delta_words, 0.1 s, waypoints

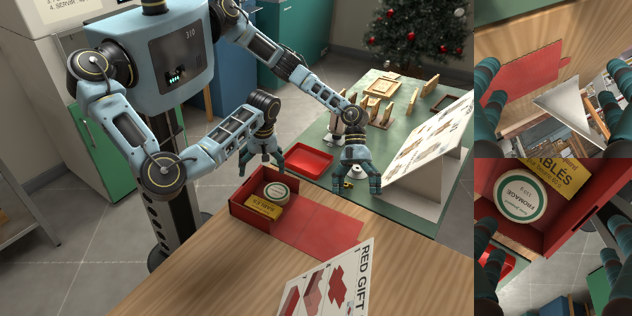R 34 627 695, -3 100 7, -100 -3 -7, 101, tips 18 -59 131, 19 59 131, -19 59 132, -19 -59 131. L 309 687 639, -7 68 -73, 72 -47 -51, 98, tips 18 58 131, 19 -57 131, -19 -57 131, -19 57 131. Base. Camera 1578, -4 65 76, 100 6 0

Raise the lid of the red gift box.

R left 41 up 2 away 10 tipaway 4 ccw 36 tipleft 1 open 8t500496500i500504500m500505500r500496500 L up 1 tipaway 0 open 1t500500500i500500500m500500500r500500500 B501500500
